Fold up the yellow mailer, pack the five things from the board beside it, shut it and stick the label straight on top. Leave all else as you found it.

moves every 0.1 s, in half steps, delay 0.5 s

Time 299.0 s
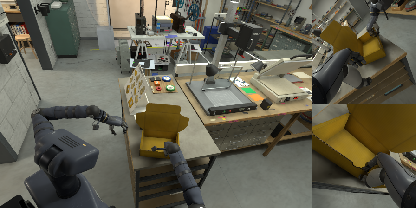C539 R537735416501600500505500600000t517539624i521550626m508550624r488550621l473549609e560694315 L461707432517599503403517485043t515483624i521424625m504424625r487424621l472421610e351679432

R504498504500524500500e498494510
R502500506500524500500
R502500506500524500500t504540476m497488494l501499500
R498500508500524500500
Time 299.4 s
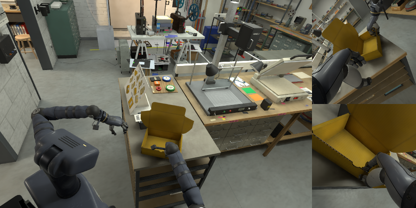C539 R539735416500600500518500598000t517539624i521550626m508550624r488550621l473549609e560694315 L461707432517599503403517485043t515483624i521424625m504424625r487424621l472421610e351679432

R496500510498526500500m499489494
R496500510498526500500m502492496
R498500512500524500500
R498500512500524500500m499490494
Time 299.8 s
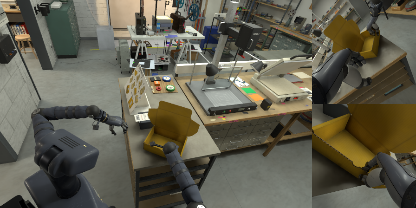C539 R539735417500600500536500593000t517539624i521550626m506550624r488550621l473549609e560694318 L461707432517599503403517485043t515483624i521424625m504424625r487424621l472421610e351680432

R496500512500524500500
R496500512500524500500
R494500514500524500500e487494530
R494500516500526500500m497489493l499499500 Le498496500
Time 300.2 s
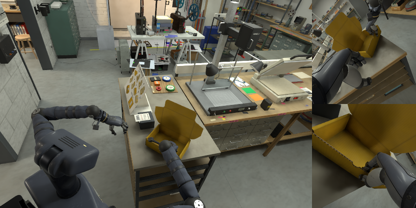C539 R539735419500600500552500585000t516539624i521550626m505550625r488550620l474548609e557694323 L461707432517599503403517485043t515483624i521424625m504424625r487424621l472421610e351680432

R494500520500526500500
R495502522500524500500
R493502522500524500500
R493500524500524500500
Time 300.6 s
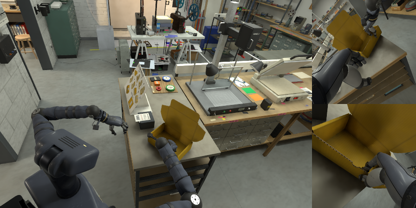C539 R538735422500600500567500574000t517539624i521550626m508550624r488549620l474548609e555694329 L461707432517599503403517485043t515483624i521424625m504424625r487424621l472421610e351680432

R493500526500524500500
R495500526500526500500r501497499l501499499
R493500526500526500500
R491500526500524500500
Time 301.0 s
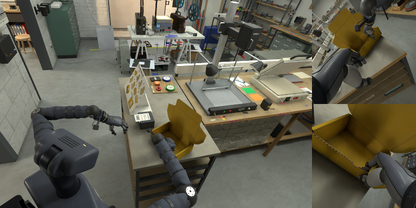C539 R537735426500600500579500561000t517539624i521550626m508550624r488549620l473548609e550693337 L461707432517599503403517485043t515483624i521424625m504424625r487424621l472421610e351679432

R489500528500524500500
R489498528500524500500
R487498530500524500500
R487500528500522498500
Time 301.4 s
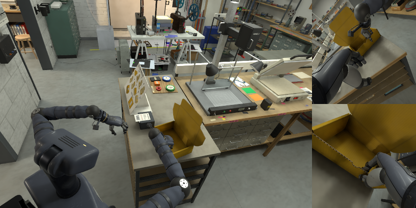C539 R535735432500600500589500545000t517539624i521550626m508550624r488549620l473548609e543693345 L461707432517599503403517485043t515483624i521424625m504424625r487424621l472421610e351679432

R487500524500520498500e457482537
R488500518500516500500
R492500516500512500500e472484519
R496500508500508500500
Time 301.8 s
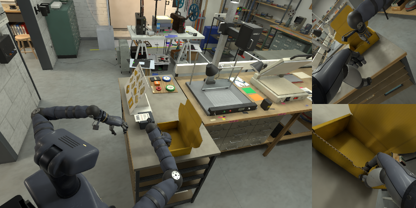C539 R533735438499600500596501528000t517539624i521550626m508550624r488549621l473548608e534692354 L461707432517599503403517485043t515483624i521424625m504424625r487424621l472421610e351679432

hold
R500500500
hold
hold
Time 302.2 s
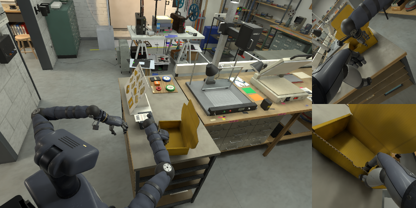C539 R530735443500600500599500515000t517539624i521550626m508550624r488549621l473548608e526689360 L461707432517599503403517485043t515483624i521424625m504424625r487424621l472421610e351680432

Rt504537479i497478489m497489494l501499500
Rt502527487i499492497m497493496r500499499
Rt501500502i501519503m496511502r499511503l499503501
Rt502454500i502551498m498539503r496542503l492524503
Rt500433490i501575482m499568491r498566492l491554494
Rt497439485i498558480m499565482r500564482l494564480
Rt496467484i498526486r502539482l502547476
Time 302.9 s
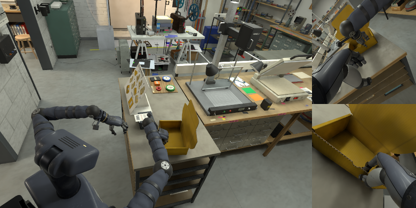C539 R530735443500600500599500515000t517539624i521550626m508550624r488549621l474548609e525688361 L461707432517599503403517485043t515483624i521424625m504424625r487424621l472421610e351680432

Rt498485488i499507493l505524480
Ri500503496m500504496r501505495
Rt500496496l502504495
R500498500t500500501i500501500m501500500r500498502l501500499
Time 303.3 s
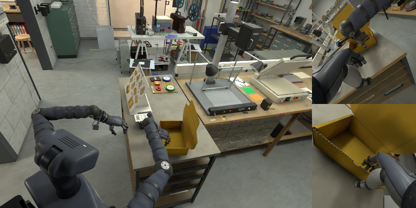C539 R530735443500600500599500515096t518488622i523614619m505604623r485604620l464588609e525688361 L461707432517599503403517485043t515483624i521424625m504424625r487424621l472421610e351680432

R500486498t500505504i500496503m500498502e504484500
R500474498t500503503i500496503m500497503l501497504e506470500 Le498494500
R500462498t500504504i500495504m500496504r500495504l501497503
R498454498500498500500t500507506i500492507m500492507r500491507l501495505
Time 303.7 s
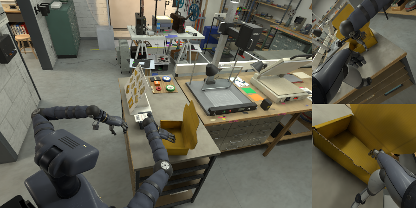C539 R530735443500600500599500515096t515465607i521629607m504630608r487630605l469623586e525688361 L461707432517599503403517485043t515483624i521424625m504424625r487424621l472421610e351680432

R498448494500496500500t500510507i500490508m500489508r500490508e510462496
R500444488500494500500t500507505i500498501m500498500r500496503e518452490 Le498494496
R505450476500492500500t500497498i500497502m500498502r500498502l500497502
R509460464500488500500t500501500i500496503m500496503r500497502l500496503
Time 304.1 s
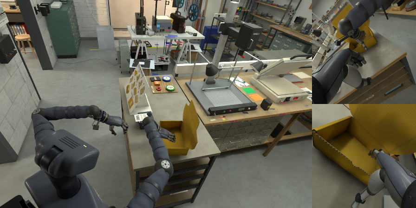C539 R530730443500600500599500515096t515468610i521626610m504627611r487627608l471620590e526684361 L461707432517598503403517485043t515483624i521424625m504424625r487424621l472421610e351679431

R511466454500484502500t500502501i500496503m500496503
R511470446498480502500t500502502i500496503m500496503
R511474444498478500500t500503502i500498501e557484443
R511478442500476500500t500507503i500496502m500498501
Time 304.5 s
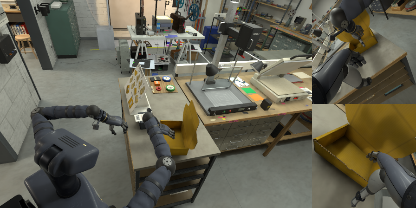C539 R530721441500600500598500518096t515477617i521619616m504620616r487618615l472616594e530676358 L461707432517599503403517485043t515483624i521424625m504424625r487424621l472421610e350678431

R513480442500476500500t501521506i499489504m500493502
R515476442498478500500t500502500i500499500m500499500
R515478440498478502500t500494498i500504498m500502500
R513478440500476502500
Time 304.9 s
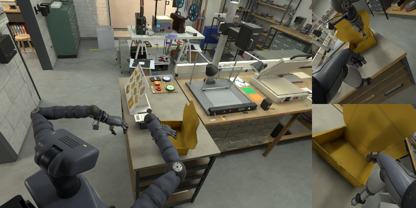C539 R532713431500600500595500531096t515477617i521614619m504616620r487615617l472612596e542673348 L461707432517599503403517485043t515483624i521424625m504424625r487424621l472421610e351678431

R513478440500476500500
R513476442498476500500e531488435
R513476442498476500500
R513476442500478500500
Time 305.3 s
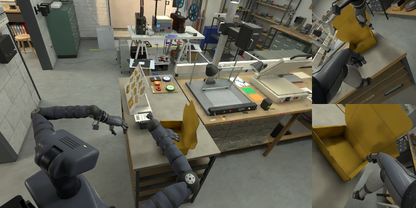C539 R535708417500600500587500549096t515485620i521611621m504613621r487615617l472612596e553671334 L461707432517598503403517485043t515483624i521424625m504424625r487424621l472421610e351679431

R513478440500478502500
R513478440498476502500
R513480444498478500500
R511482450500482500500
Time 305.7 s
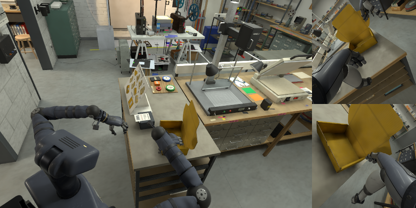C539 R538703404501600500577500564096t515480619i521613620m504615621r487615617l472612596e560670319 L461707432517599503403517485043t515483624i521424625m504424625r487424621l472421610e351678431

R507486460500486500500
R505490470500488500500
R504494484
hold
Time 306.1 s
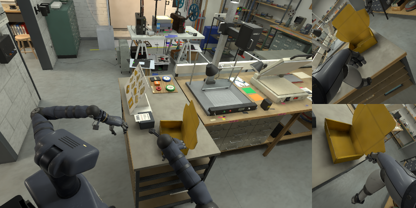C539 R540699392500600500566500575096t515480619i521613620m504615621r487615617l472612596e564670304 L461707432517599503403517485043t515483624i521424625m504424625r487424621l472421610e351678431

hold
hold
hold
R500498500 L500496498
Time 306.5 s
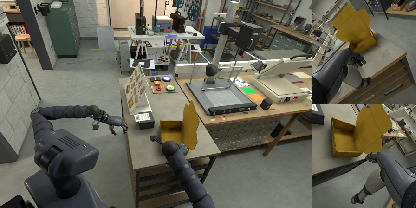C539 R542696384501600500558499581096t515480619i521613620m504615621r487615617l472612596e565671296 L461707432517599503403517485043t515483624i521424625m504424625r487424621l472421610e351678431

R500490500e500484498 L500488500e502496500
R500476500e500472498 L500478500e500484500
R500466500e500464498 L500468500e500468500
R500458498e500460500 L500456498e500460500
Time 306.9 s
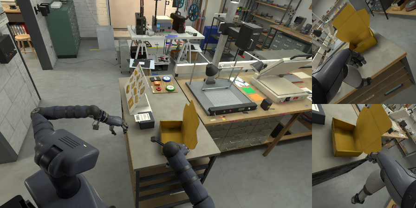C539 R542696384500600500558500581096t515480619i521613620m504615621r487615617l472612596e565671296 L461707432517599503403517485043t515483624i521424625m504424625r487424621l472421610e351678431

R500448498e500454502 L500446500e502456500
R500444500e500450502 L500446500e500454500
R500452500e500452500 L500454500e500454500
R500456500e500454500 L500454500e500454500
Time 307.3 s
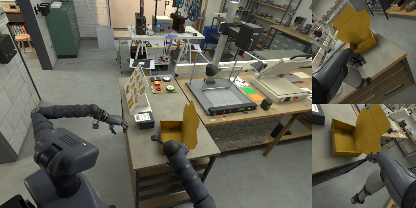C539 R542692384500600500559500581096t515480619i521613620m504615621r487615617l472612596e565666296 L461704432517599503403517485043t515483624i521424625m504424625r487424621l472421610e351674432

R500456500e500456500 L500456500e500454500
R500456500e500456500 L500456500e500456500
R500458500e500458500 L500458500e498458500
R500458500e500458500 L500458500e500458500
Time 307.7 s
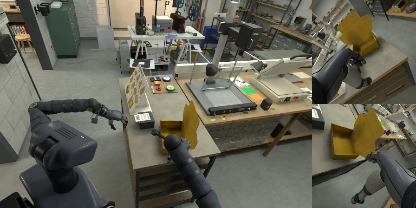C539 R542681384500600500558500581096t515480619i521613620m504615621r487615617l472612596e565655296 L461693432517598503403517485043t515483624i521424625m504424625r487424621l472421610e351665432

R500458500e500458500 L500458500e500458500
R500456500e500458500 L500456500e500458500
R500460498e500460500 L500458500e500460500
R500458498e500458500 L500458500e500458500
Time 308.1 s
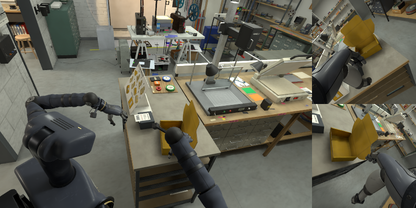C539 R542672384500600500558500581096t515480619i521613620m504615621r487615617l472612596e565646296 L461683432517599503403517485043t515483624i521424625m504424625r487424621l472421610e351655432

R500456500e500456500 L500458498e498456500
R500458500e500456500 L500458498e498456500
R498464500e500460500 L500464500e498458498
R500474500e500468500 L500474500e496462498
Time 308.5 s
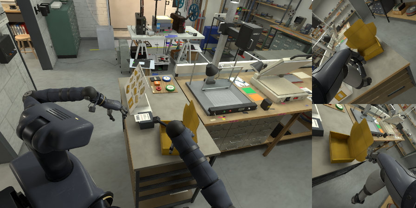C539 R542661384500600500558500581096t515480619i521613620m504615621r487615617l472612596e565637296 L461673432517598503403517485043t515483624i521424625m504424625r487424621l472421610e351646432

R500488500 L500486500
hold
hold
hold
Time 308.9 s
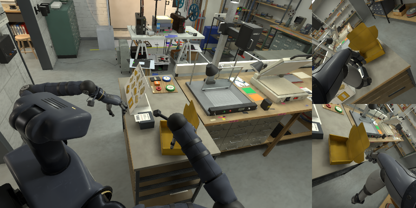C539 R542653384500600500559500581096t515480619i521613620m504615621r487615617l472612596e565627296 L461665432517599503403517485043t515483624i521424625m504424625r487424621l472421610e351636432

hold
hold
B500500503
B500500510
